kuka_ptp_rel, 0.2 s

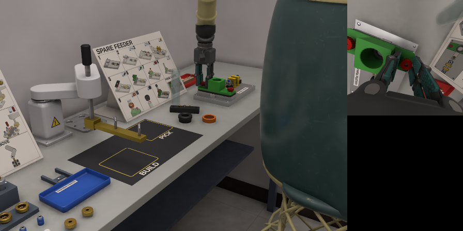R joints 130 3 -30 108 41 -32 28, 650 -498 921, 0 0 -100, 100 5 0, 31. Torso joints 684. Base. Camera -132 960 1449, 50 -78 -38, -84 -54 0

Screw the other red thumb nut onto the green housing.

PTP_REL {A1 2.07, A2 3.78, A3 3.09, A4 0.10, A5 -8.84, A6 2.66, A7 -17.00}
